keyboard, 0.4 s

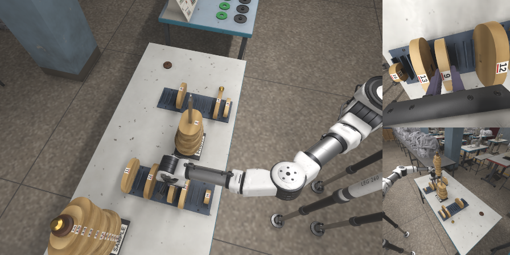R -67 955 254, 0 100 0, -97 0 25, 21. Base. Camera 1057, 1 88 48, 100 -1 0

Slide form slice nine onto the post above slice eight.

> r54 s1 x20
